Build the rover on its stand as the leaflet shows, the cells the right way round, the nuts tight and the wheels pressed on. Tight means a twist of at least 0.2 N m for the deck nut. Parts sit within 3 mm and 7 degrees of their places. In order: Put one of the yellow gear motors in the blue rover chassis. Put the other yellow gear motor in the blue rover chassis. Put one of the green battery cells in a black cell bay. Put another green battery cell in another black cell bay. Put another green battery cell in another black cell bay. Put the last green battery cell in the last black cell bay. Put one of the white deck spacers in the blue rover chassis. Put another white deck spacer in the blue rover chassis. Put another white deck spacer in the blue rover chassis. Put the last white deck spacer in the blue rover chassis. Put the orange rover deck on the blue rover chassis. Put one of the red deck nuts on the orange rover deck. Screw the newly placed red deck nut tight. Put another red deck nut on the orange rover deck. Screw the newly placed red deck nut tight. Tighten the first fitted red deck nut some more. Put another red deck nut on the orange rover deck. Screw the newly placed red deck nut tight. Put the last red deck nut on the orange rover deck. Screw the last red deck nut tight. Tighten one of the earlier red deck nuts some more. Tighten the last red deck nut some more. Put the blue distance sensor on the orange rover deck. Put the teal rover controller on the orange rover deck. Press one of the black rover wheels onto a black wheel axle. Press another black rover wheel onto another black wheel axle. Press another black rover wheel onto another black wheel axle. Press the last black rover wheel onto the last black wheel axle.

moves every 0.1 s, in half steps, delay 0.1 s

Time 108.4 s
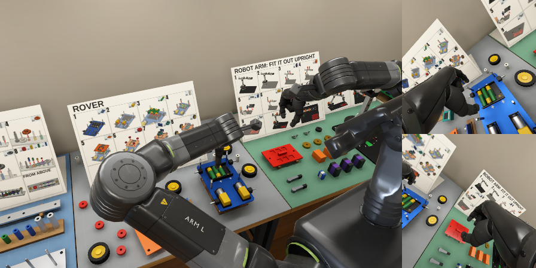C540 R566629422500600499462501592018t515524624i515570625m507543574r490540566l479539559e648598426 L505656408500600501538501408042t515492624i515414625m506456574r490460566l478461559e465594326

L417502466
L421504468499502502500
L420504470
L416504472e479530439
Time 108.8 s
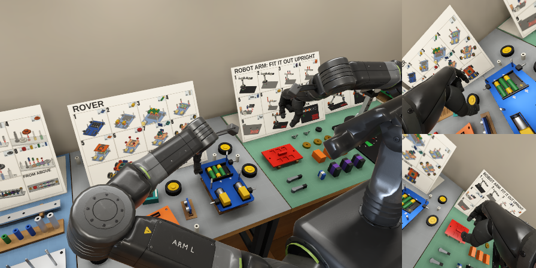C540 R565629421501600499462501592018t515524624i515570625m507543574r490540566l479539559e648598426 L489656403500600501537501407042t515492624i515415625m506456574r490460566l478461559e459599312

L415504474
L417502473500502500500
L420506470500502500500
L418504469
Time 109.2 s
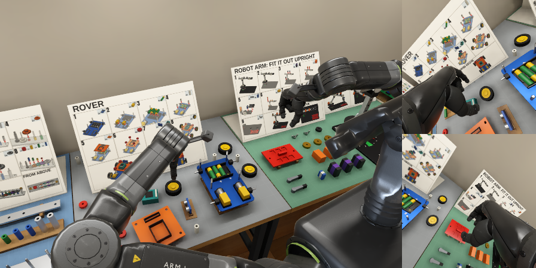C540 R565629421501600499462501592018t515524624i515570625m507543574r490540566l479539559e648598426 L474657398500600500537500407042t515492624i515415625m506456574r490460566l478461559e455606301

L420504470e495526452
L420504470
L420502470500502500500
L420500470
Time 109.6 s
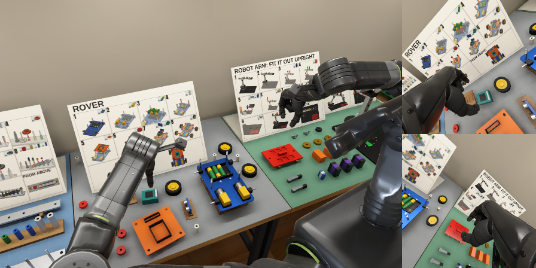C540 R565629421501600499462501592018t515524624i515570625m507543574r490540566l479539559e648598426 L456659392500600501536501407042t515492624i515415625m506456574r490460566l478461559e454612291

L418502469
L418504469
L420508473501502503500
L423512479e501508491
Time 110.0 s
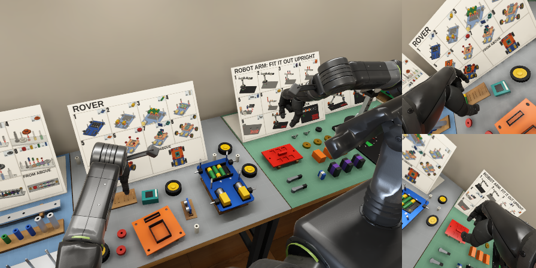C540 R565629421501600499462501592018t515524624i515570625m507543574r490540566l479539559e648598426 L440660386500600501535500406042t515492624i515415625m506456574r490460566l478461559e454617285

L427524491
L431534504500500500500
L441546510
L455548511
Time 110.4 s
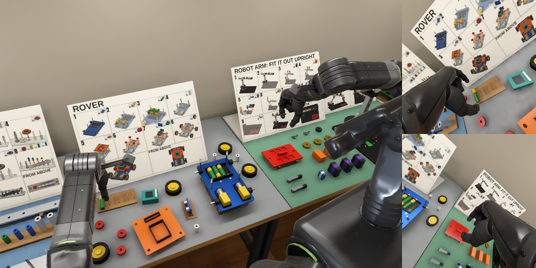C540 R565629421501600499462501592018t515524624i515570625m507543574r490540566l479539559e648598426 L425666385500600500534500406041t515492624i515415625m506456574r490460566l478461559e453618285

L471546508
L483542504
L494532501
L500522500
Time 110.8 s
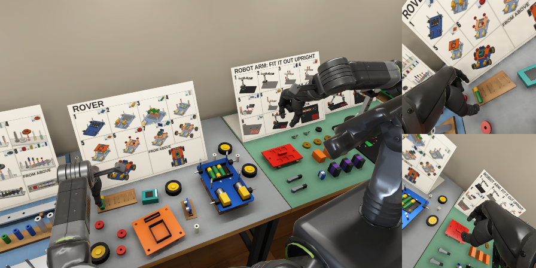C540 R565629421501600499462501592018t515524624i515570625m507543574r490540566l479539559e648598426 L419675386500600500534500406041t515492624i515415625m506456574r490460566l478461559e452620289

L503510499
hold
hold
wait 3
L504496500
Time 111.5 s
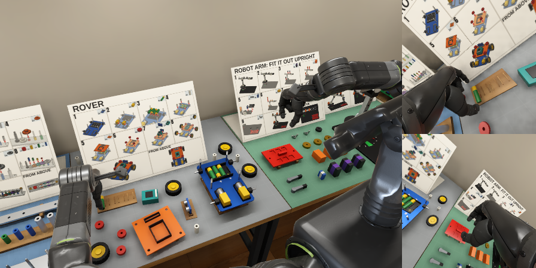C540 R565629421501600499462501592018t515524624i515570625m507543574r490540566l479539559e648598426 L419678386500600501534501406041t515492624i515415625m506456574r490460566l478461559e452621289

hold
hold
hold
L503500499
L503506499
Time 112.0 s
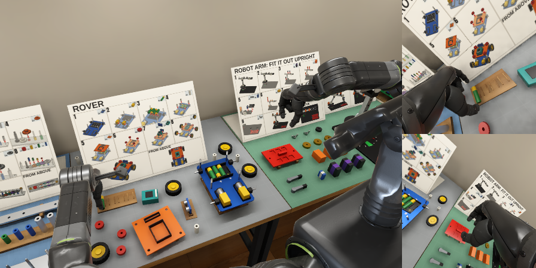C540 R565629421501600499462501592018t515524624i515570625m507543574r490540566l479539559e648598426 L419678386500600501534501406041t515492624i515415625m506456574r490460566l478461559e452621289

L504512500
L506518499e500498504
L504518498
L501516498
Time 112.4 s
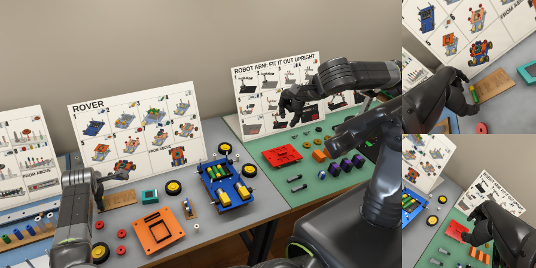C540 R565629421501600499462502592018t515524624i515570625m507543574r490540566l479539559e648598426 L419680387500600500534500406041t515492624i515415625m506456574r490460566l478461559e452622290

L501512498
L503506499
L503500499
hold
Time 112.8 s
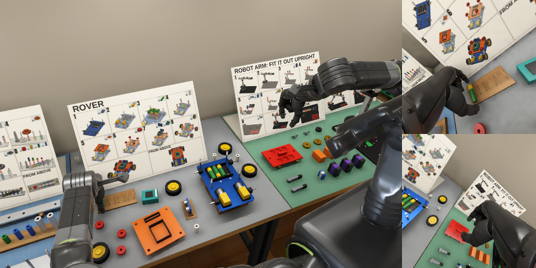C540 R565629421501600499462502592018t515524624i515570625m507543574r490540566l479539559e648598426 L419683386500600501534501406041t515492624i515415625m506456574r490460566l478461559e452622290

hold
Lt500497500i500504500
Lt500494500i500506500
hold
Lt500496500i500505500
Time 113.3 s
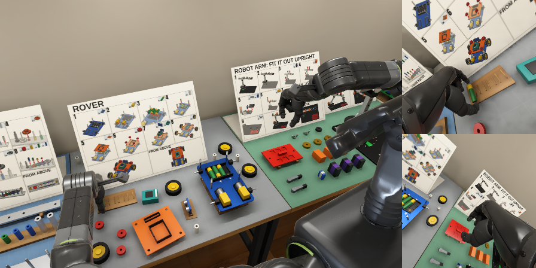C540 R565629421501600499462501592018t515524624i515570625m507543574r490540566l479539559e648598426 L419683386500600501534501406039t515491624i515417625m506456574r490460566l478461559e452622290

Lt500496500i500505500
Li500505500
Lt500496500i500505500
Lt501498500i501502500
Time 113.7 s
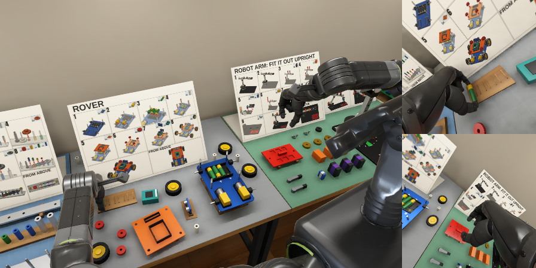C540 R565629421501600499462501592018t515524624i515570625m507543574r490540566l479539559e648598426 L419683386500600501534501406030t515485624i515423625m506456574r490460566l478461559e452622290

Lt501494500i501506500m500500498r500500498l501500499
Lt501490499i502509499m500500497r500500497l501500497
Li501509499m500500497
Lt500489498i501511498m500500497r500500497
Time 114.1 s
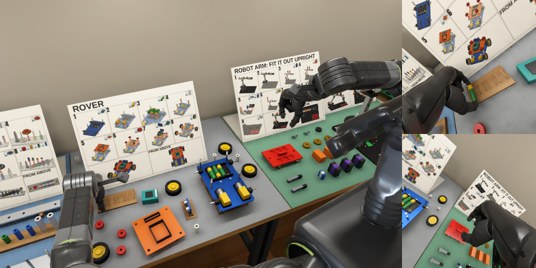C540 R565629421501600499462501592018t515524624i515570625m507543574r490540566l479539559e648598426 L419683386500600501534501406029t515484624i515424625m506456572r490460564l479461557e452622290

Lt500489499m500500497r500500497l500500498
Lm500500497l500500498
Lm500500497r500500497l500499498
hold
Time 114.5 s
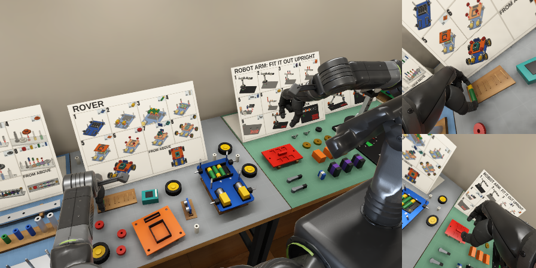C540 R565629421501600499462502592018t515524624i515570625m507543574r490540566l479539559e648598426 L419683386500600501534501406028t515484624i515425625m506456568r490460560l479460555e452622290

Lm500500497r500499497l500499498
hold
L501500498m500500497r500499498l500499498
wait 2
L501496498m500499499r499499499l500499499
L501490498
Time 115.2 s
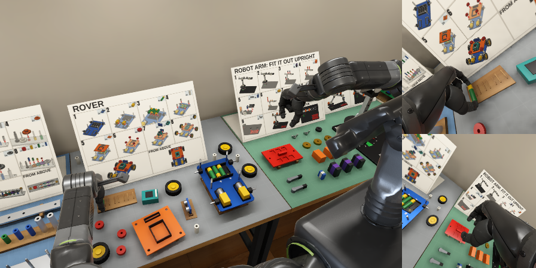C540 R565629421501600499462501592018t515524624i515570625m507543574r490540566l479539559e648598426 L419683386500600501534501406028t515484624i515425625m506456564r490459557l478459552e452622290

L501480498
L503470499r500498499
L505462496500502500500
L509458494500506500500
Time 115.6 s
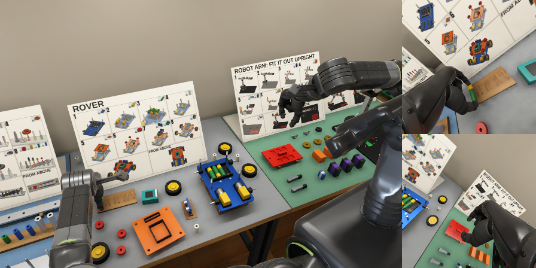C540 R565629421501600499462502592018t515524624i515570625m507543574r490540566l479539559e648598426 L419681386500600501534501406029t515484624i515425625m506455563r490458556l478458551e452622289

L507450493500518500500
L508448491499532502500
L509450489499540502500
L512458489500542500500
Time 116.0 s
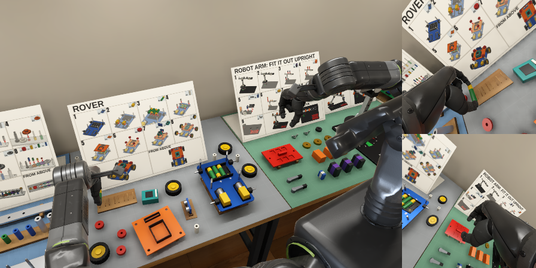C540 R565629421501600499462501592018t515524624i515570625m507543574r490540566l479539559e648598426 L420672385499600500524500403029t515484624i515425625m506455563r490457556l478458551e452621288

L510466492501540498500
L509474496500540500500
Re500502500 L509478501500542500500e498490525
L509480501500542500500
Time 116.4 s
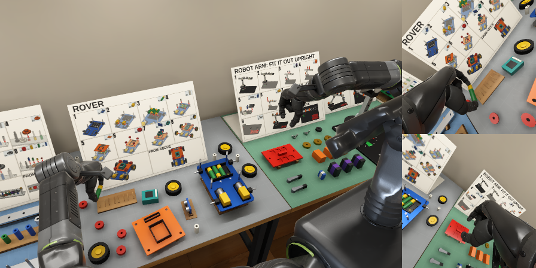C540 R565629421501600499462501592018t515524624i515570625m507543574r490540566l479539559e648598426 L422666383500600501496501400029t515484624i515425625m506455563r490457556l478458551e452621289

L506480499500540500500
L508478498500540500500t502489499
L508480498500540500500
L510482499500542500500
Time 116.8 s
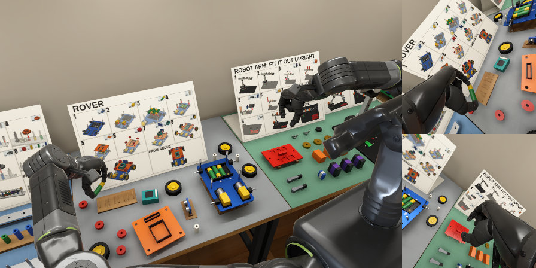C540 R565629422501600499462501592018t515524624i515570625m507543574r490540566l479539559e648598426 L423662383500600501469501405029t515484624i515425625m506455563r490457556l478458551e452619295

L508482498499540502500
L508482498497540501500
L508480498498540499500
L509482496500540500500e505488548
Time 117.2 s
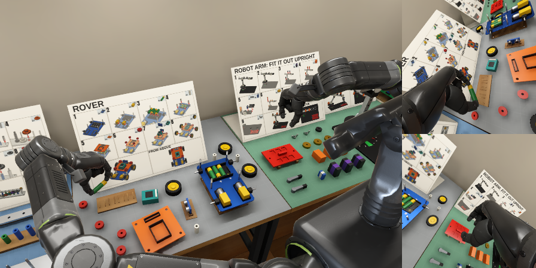C540 R565629421501600499462501592018t515524624i515570625m507543574r490540566l479539559e648598426 L424659383500600501444500417029t516484625i515425625m506455563r490457556l478458551e452619302

L509482496500540500500
L509480496500540500500
L509486496497540501500
L508484498499538502500t500489498
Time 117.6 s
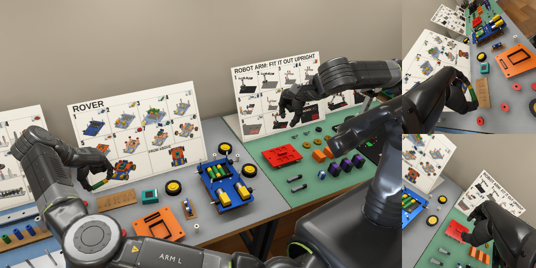C540 R565629421501600499462501592018t515524624i515570625m507543574r490540566l479539559e649597426 L426656383500600501424501435029t516484625i515425625m506455563r490457556l478458551e453617311

L508488498499528502500
L507490497500518500500
hold
L506494499500504500500
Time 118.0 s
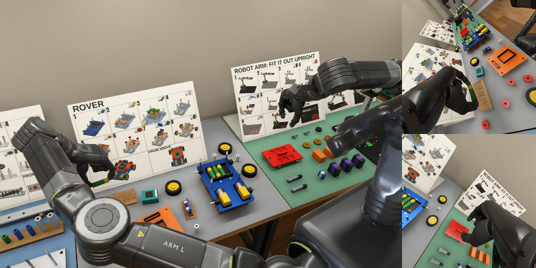C540 R565629422501600499462502592018t515524624i515570625m507543574r490540566l479539559e649597426 L427654382500600501412500452029t516484624i515425625m506455563r490457556l478458551e455616319

hold
hold
hold
hold
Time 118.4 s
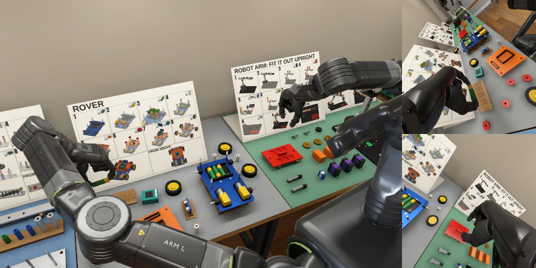C540 R565629421501600499462501592018t515524624i515570625m507543574r490540566l479539559e649597425 L427654382500600500411500454029t516484624i515425625m506455563r490457556l478458551e455616320

L512498503500504500500
L526498507500510500500
L549496512500520500500
L569494515500528500500
L583494519500534500500
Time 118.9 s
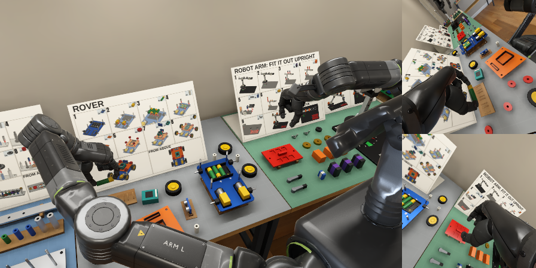C540 R565629421501600499462502592018t515524624i515570625m507543574r490540566l479539559e649597426 L431654384500600500409500460029t516484624i515425625m506455563r490457556l478458551e455616319

L588496523500536500500e502494511
L591498525500536500500
L591498525500536500500
L591498525500538500500
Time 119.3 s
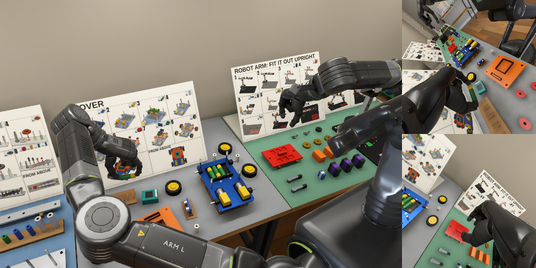C540 R565629421501600499462501592018t515524624i515570625m507543574r490540566l479539559e649597425 L448653388500600500402500482029t516484624i515425625m506455563r490457556l478458551e455615319

L591498525498538499500e512494534
L589498524499538497500
L585502523501536498500t499489499
L583498522501536498500
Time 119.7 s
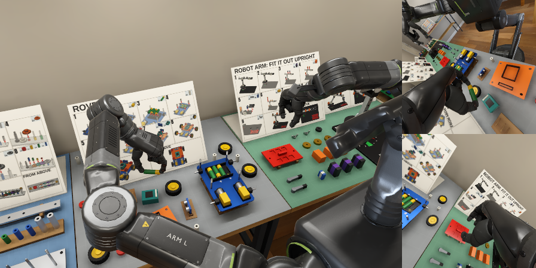C540 R565630421501600499462502592018t515524624i515570625m507543574r490540566l479539559e648598426 L463654392500600500400500505029t516484624i515425625m506455563r490457556l478458551e457615325

L583502519500536500500e520492546
L577500521500538500500
L573500523500540500500
L570502524500540500500
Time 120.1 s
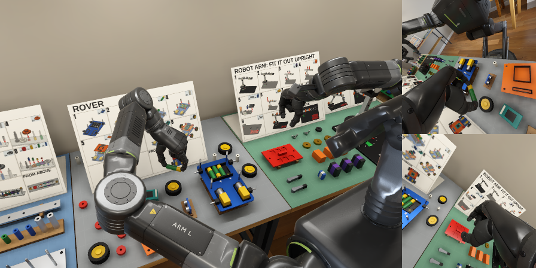C540 R565629421501600499462501592018t515524624i515570625m507543574r490540566l479539559e649597425 L481654397500600500405500532029t514484624i515425625m506455563r490457556l478458551e461614333

L568502524500538500500
L569502522500538500500e537496557
L570502521500540500500
L570500521500540500500
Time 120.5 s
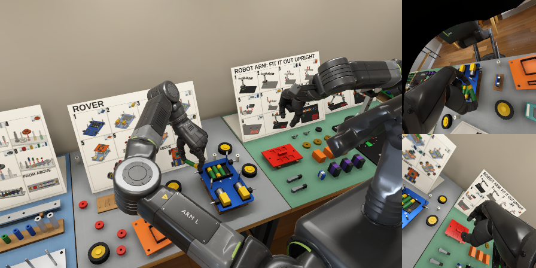C540 R565629422501600499462502592018t515524624i515570625m507543574r490540566l479539559e649597426 L494655402500600500417500556029t514484624i515425625m506455563r490457556l478458551e467614344

L567502521500540500500
L565502520500538500500e549496553
L564506519500538500500t502489499
L556506519500538500500
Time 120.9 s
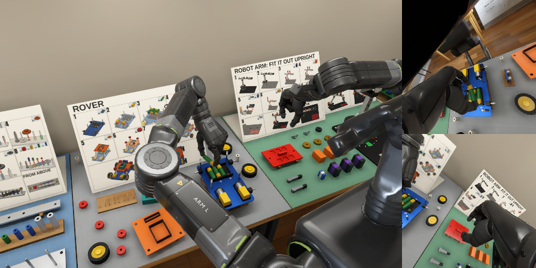C540 R566629422501600499462501592018t515524624i515570625m507543574r490540566l479539559e649597425 L507656406500600500436500577029t514484624i515425625m506455563r490457556l478458551e476614355

L552512519500536500500e551500542
L541518517500530500500
L533524512500524500500e536500525
L522528507501514498500
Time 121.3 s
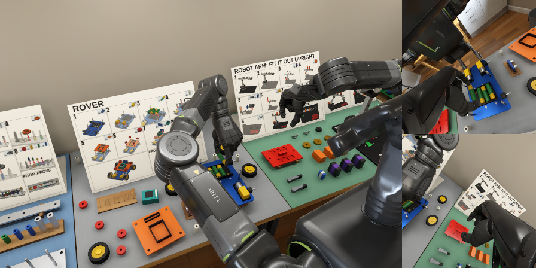C540 R566629422501600499462502592018t515524624i515570625m507543574r490540566l479539559e649597426 L517658410500600499456500590029t516484625i515425625m506455563r490457556l478458551e485613363

L514528504
L506530502
L503528499
L502522497
